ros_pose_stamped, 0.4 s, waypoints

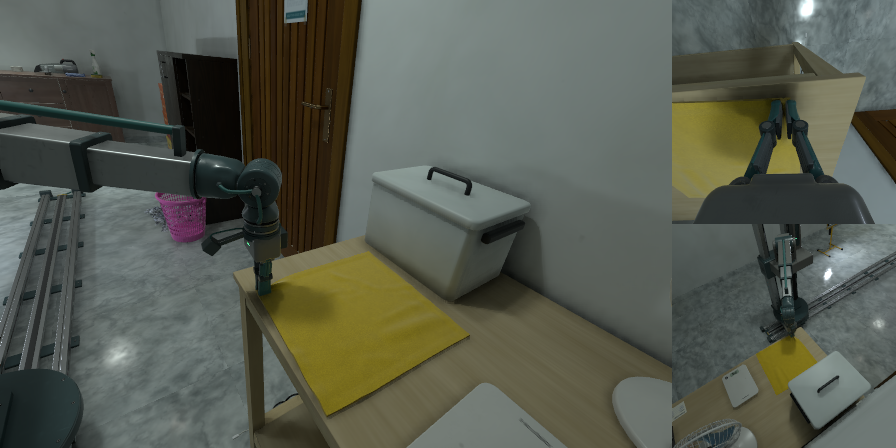R 641 -352 747, 0 0 -100, 5 100 0, 4. Camera 448 -825 1163, 54 70 -46, 81 -57 9
pose: {position: {x: 0.6411, y: -0.3521, z: 0.7474}, orientation: {x: 0.025, y: 1.000, z: 0.001, w: 0.000}}
gripper: {position: 0.0043}

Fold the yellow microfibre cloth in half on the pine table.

pose: {position: {x: 0.6413, y: -0.3557, z: 0.7445}, orientation: {x: 0.024, y: 1.000, z: 0.001, w: 0.001}}
gripper: {position: 0.0050}
